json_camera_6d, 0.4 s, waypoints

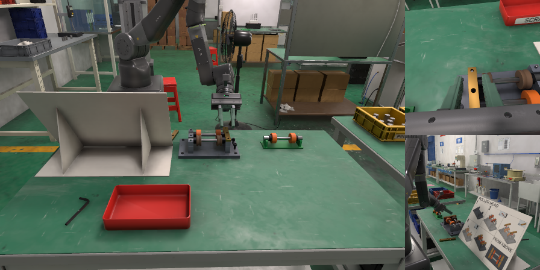R 89 -38 941, 1 91 -42, -100 -1 -4, 30. Base. Camera 504, 2 -89 -46
{"arm": {"position": [0.089, -0.038, 0.941], "rotation": [0.035, -0.418, -0.908, -0.999, -0.006, -0.036], "gripper": 0.030}, "base": [0.000, 0.000, 0.000]}

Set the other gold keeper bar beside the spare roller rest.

{"arm": {"position": [0.089, -0.016, 0.954], "rotation": [0.036, -0.413, -0.910, -0.999, 0.004, -0.041], "gripper": 0.030}, "base": [0.000, 0.000, 0.000]}
